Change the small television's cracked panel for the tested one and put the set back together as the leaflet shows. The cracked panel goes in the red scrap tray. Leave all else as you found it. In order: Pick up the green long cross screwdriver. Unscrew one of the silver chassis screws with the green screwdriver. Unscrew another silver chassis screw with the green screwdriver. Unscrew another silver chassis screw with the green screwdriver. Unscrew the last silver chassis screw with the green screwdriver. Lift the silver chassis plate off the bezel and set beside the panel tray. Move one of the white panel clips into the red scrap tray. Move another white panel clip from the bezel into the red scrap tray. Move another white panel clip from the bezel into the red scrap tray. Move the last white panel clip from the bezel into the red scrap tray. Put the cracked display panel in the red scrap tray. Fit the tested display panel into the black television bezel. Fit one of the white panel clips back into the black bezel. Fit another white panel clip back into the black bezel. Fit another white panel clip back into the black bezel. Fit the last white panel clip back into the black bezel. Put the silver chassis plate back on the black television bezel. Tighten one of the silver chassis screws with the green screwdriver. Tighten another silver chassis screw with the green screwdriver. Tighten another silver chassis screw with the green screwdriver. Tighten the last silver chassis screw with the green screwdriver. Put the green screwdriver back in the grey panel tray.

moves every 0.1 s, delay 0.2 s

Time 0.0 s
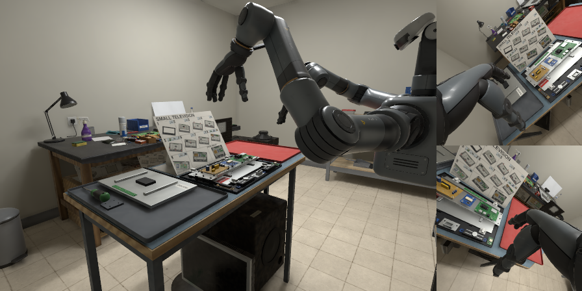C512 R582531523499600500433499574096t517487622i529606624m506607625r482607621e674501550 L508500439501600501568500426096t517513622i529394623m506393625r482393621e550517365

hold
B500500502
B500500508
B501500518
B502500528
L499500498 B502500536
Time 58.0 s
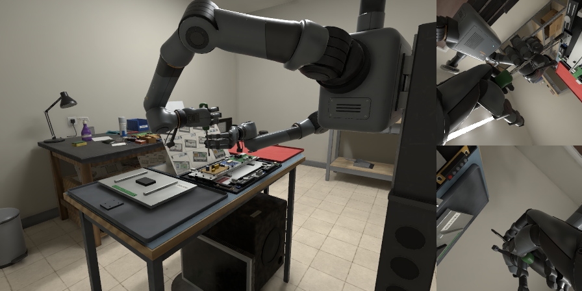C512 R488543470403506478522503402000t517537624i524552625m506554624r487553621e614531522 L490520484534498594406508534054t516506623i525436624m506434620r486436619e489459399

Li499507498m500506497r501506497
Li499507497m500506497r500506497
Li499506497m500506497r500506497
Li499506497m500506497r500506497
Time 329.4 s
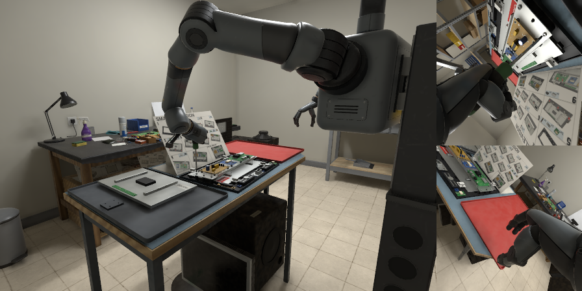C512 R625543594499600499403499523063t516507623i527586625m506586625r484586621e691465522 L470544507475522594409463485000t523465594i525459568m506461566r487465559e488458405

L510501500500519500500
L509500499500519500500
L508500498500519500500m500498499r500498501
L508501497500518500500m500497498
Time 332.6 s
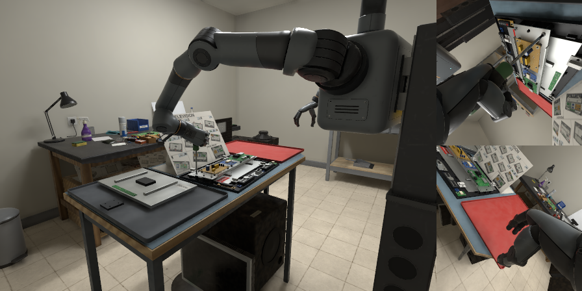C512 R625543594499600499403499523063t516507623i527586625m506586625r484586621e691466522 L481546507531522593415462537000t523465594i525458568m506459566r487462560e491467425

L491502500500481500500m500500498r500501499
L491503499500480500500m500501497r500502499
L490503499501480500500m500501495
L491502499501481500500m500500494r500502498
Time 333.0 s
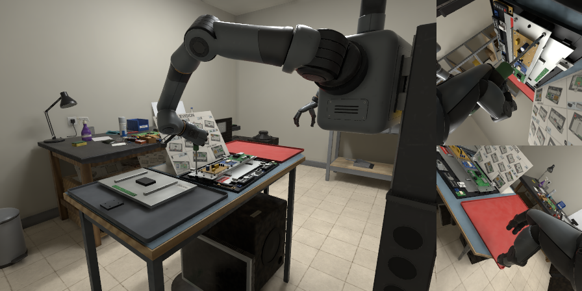C512 R625543594499600499403499523063t516507623i527586625m506586625r484586621e691466522 L476546508503522598408462511000t523465594i525458568m506460566r487462560e490462417

L491502499500481500500m500499494r500500499
L490502499500481500500r500499499
L491502499501481500500
L492502498501481500500
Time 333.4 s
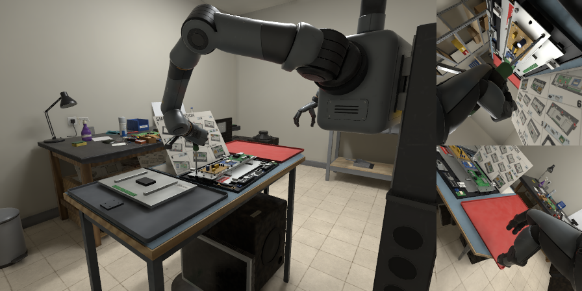C512 R625543594499600499403499522063t516507623i527586625m506586625r484586621e691466522 L471546508475522594409462484000t523465594i525459568m506461566r487464559e489458410

L492502497501480500500
L491503497501480500500
L492503496501481500500
L493503495501481500500
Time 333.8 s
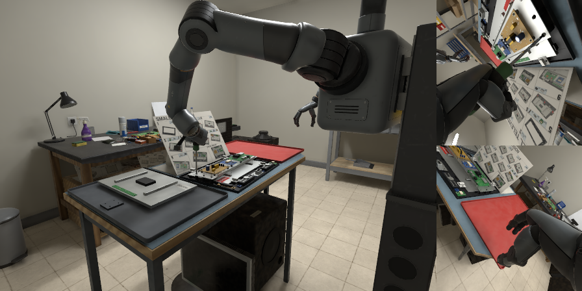C512 R625543594499600499403499522063t516507623i527586625m506586625r484586621e691466522 L466546507448522583417462459000t523465594i525459568m506461566r487463559e488459402

L493503495501483500500e497535470
L494502494501487500500m500498498r500499501e499532476
L494501494502488501500m500497498r500498501e500520487
L494501494502485501500r500497502e500503500
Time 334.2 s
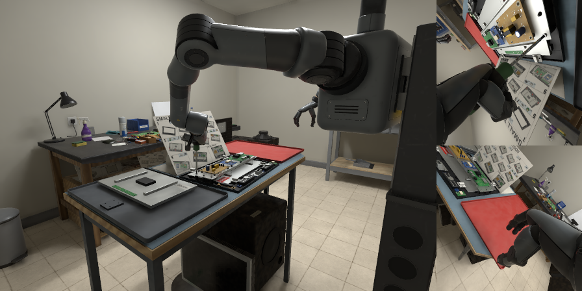C512 R625543594499600499403499523063t516507623i527586625m506586625r484586621e691466522 L463546504429523566431462439000t523465594i525459568m506461566r487463559e487469391

L494501494501483501500m500497497
L494501492500481501500m500498496
L494502491500480501500m500498494
L494502491500480501500
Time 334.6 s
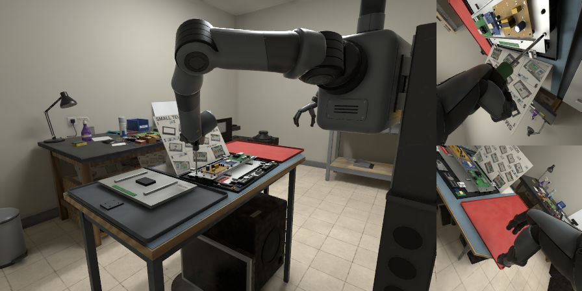C512 R625543594499600499403499523063t516507623i527586625m506586625r484586621e691465522 L459546501416522550446463425000t523465594i525458568m506459567r487462560e486472389

L495502490500480500500
L497502490500480500500m500501497r500501499e499499517
Re501501500 L498502490499480501500m500501496r500502498e500500520
L499503490499480501500m500501495r500503497
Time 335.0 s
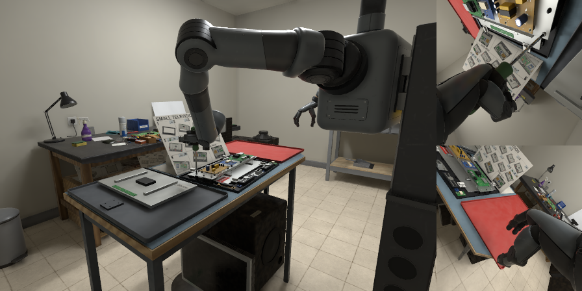C512 R625543594499600499403499523063t516507623i527586625m506586625r484586621e691465522 L457546496405522523470463412000t523465594i525458568m506459566r487462560e486470395

L499503490499480501500m500500494
L499503491500480501500m500499493r500501498
L499503491500480501500r500499499
L499503491500480501500
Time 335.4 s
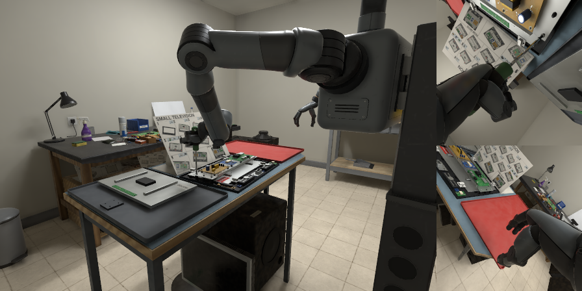C512 R625543594499600499403499523063t516507623i527586625m506586625r484586621e691466522 L456546491403522495496462407000t523465594i525459568m506461566r487464559e486471402

L500502491499480501500e503507522
L501502491499480502500e503507522
L501502491499480502500e504509521
L502502491499479501500
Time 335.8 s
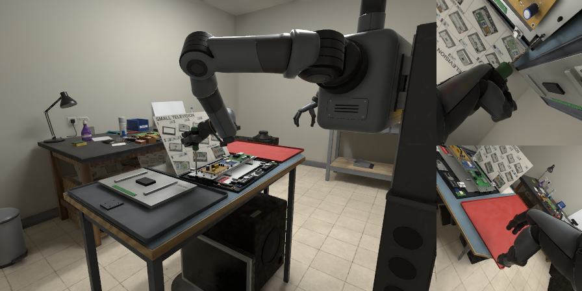C512 R625543594499600499403499523063t516507623i527586625m506586625r484586621e691466522 L457546486408523467522462410000t523465594i525459568m506461566r487464559e486474409

L504502491500480501500e505507521
L505501492499480502500e506505522
L505501493499480502500e506508521
L506501493499480501500e506511518
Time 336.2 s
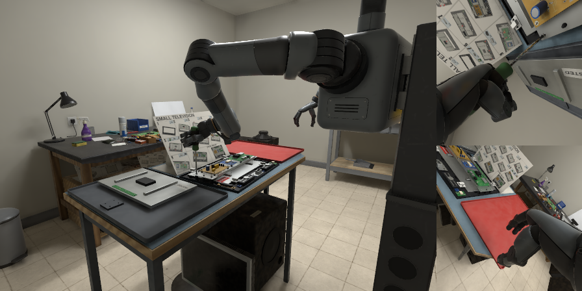C512 R625543594499600499403499522063t516507623i527586625m506586625r484586621e691465522 L459546482422523442548462421000t523465594i525459568m506461565r487464559e488476417

L505501493499480501500e506511516
L505501494499480501500
L506501495499481501500
L505501496499487501500
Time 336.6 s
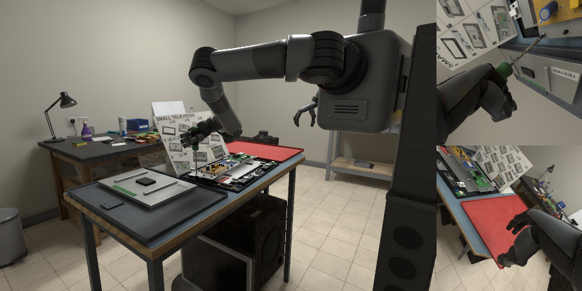C512 R625543594499600499403499523063t516507623i527586625m506586625r484586621e691466522 L462546478442522422569462438000t523465594i525459568m506461565r487464559e490480424

hold
hold
hold
L498497501500501500500
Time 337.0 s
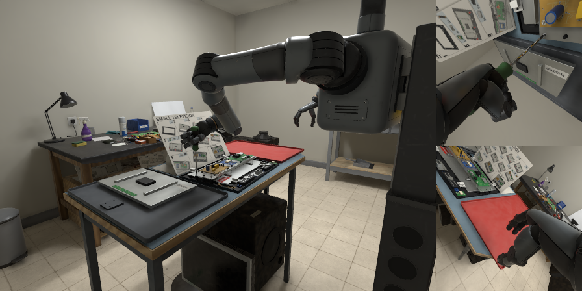C512 R625543594499600499403499523063t516507623i527586625m506586625r484586621e691466522 L464546477454522414577462449000t523465594i525459568m506461565r487464559e492483428

L497493502500504500500
L495491503499511501500
L494494503499516501500
L494497504500518500500
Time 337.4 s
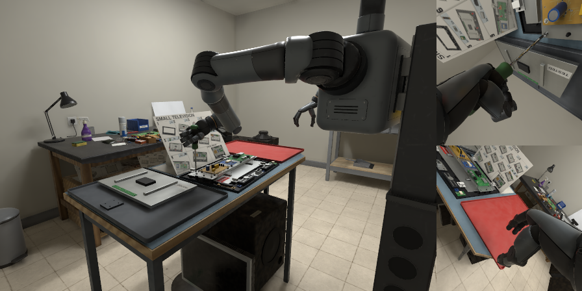C512 R624543595499600499403499523063t516507623i527586625m506586625r484586621e691466522 L463544477450522416575462445000t523465594i525459568m506461565r487464559e492482427

L495499505501519500500e495488486
L495500507501519500500e495488486
L495500507500519500500e496490485
L496500507500519500500e496491484
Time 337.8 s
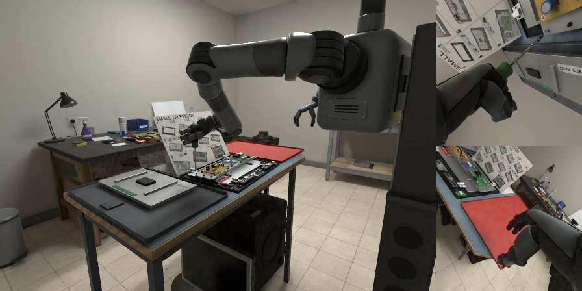C512 R625543594499600499403499523063t516507623i527586625m506586625r484586621e691466522 L460543480429521433557463427000t523465594i525459568m506461565r487464559e489477422

L497500508500519500500
L497501508500519500500
L498501508500519499500
L498501508500519499500
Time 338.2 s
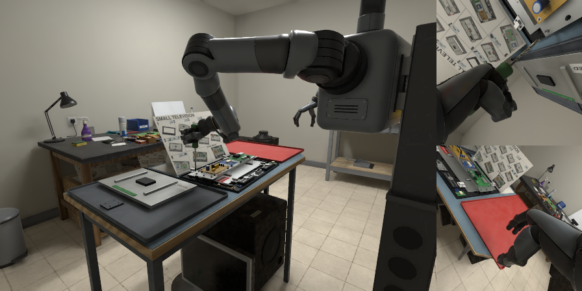C512 R625543594499600499403499523063t516507623i527586625m506586625r484586621e691466522 L457543485413521456534462414000t523465594i525459568m506461565r487464559e488473415

L499500508500519500500
L499500508501519500500
L499499508501519500500e499492483
L500500508500519500500m500498499r500498501
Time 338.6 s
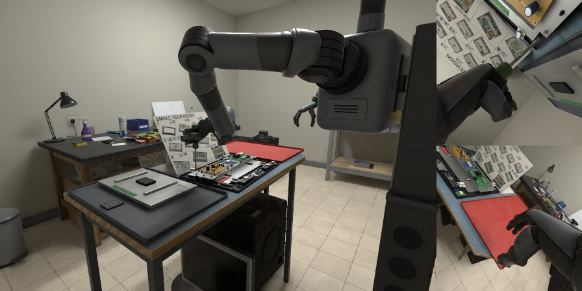C512 R625543594499600499403499523063t516507623i527586625m506586625r484586621e691466522 L456544490404521483508462408000t523465594i525459568m506461565r487464559e486471408

L500500509500519500500m500496499r500497502
L501501509500519499500r500496502
L501499509500519499500r500496501
L502499508500519500500m500498496r500498500
